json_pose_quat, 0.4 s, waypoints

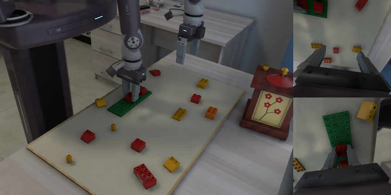R 300 67 37, 0 0 -100, -100 -2 0, 31. L 414 252 169, 0 0 -100, 0 100 0, 94. Base. Camera 791 -567 583, -46 69 -57, 81 58 5
{"right": {"position": [0.300, 0.067, 0.037], "rotation": [0.001, 0.714, -0.700, -0.002], "gripper": 0.031}, "left": {"position": [0.414, 0.252, 0.169], "rotation": [0.001, 0.000, -1.000, 0.001], "gripper": 0.094}, "base": [0.000, 0.000, 0.000]}

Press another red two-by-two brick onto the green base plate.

{"right": {"position": [0.297, 0.063, 0.034], "rotation": [0.001, 0.714, -0.700, -0.001], "gripper": 0.000}, "left": {"position": [0.414, 0.251, 0.169], "rotation": [0.001, 0.000, -1.000, 0.000]}}
